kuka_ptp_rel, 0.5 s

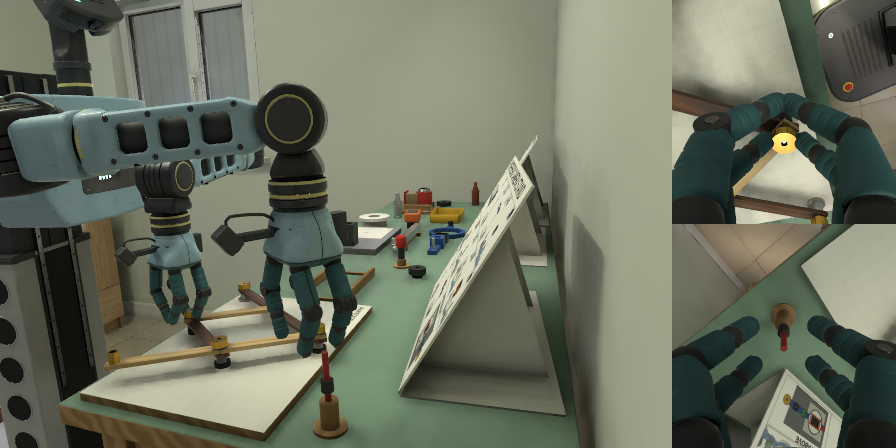R joints 86 42 -81 52 -97 94 56, 600 -373 114, 0 0 -100, -70 71 0, 35, tips 19 -26 131, 19 26 131, -19 26 131, -19 -27 131. L joints 83 -16 -96 79 -96 84 -113, 325 -172 43, -1 -1 -100, -88 47 0, 0, tips 18 5 129, 19 -5 130, -19 -15 130, -19 16 130. Torso joints 635. Base. Camera 743 -838 326, -22 96 -20, 98 21 -5

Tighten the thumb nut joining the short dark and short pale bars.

R: PTP_REL {A1 0.02, A2 -0.16, A3 -0.02, A4 -0.20, A5 -0.03, A6 0.01, A7 -0.03}
R: GRIP(35.2)
L: PTP_REL {A1 0.06, A2 0.69, A3 -0.20, A4 1.04, A5 0.21, A6 -0.59, A7 -8.27}
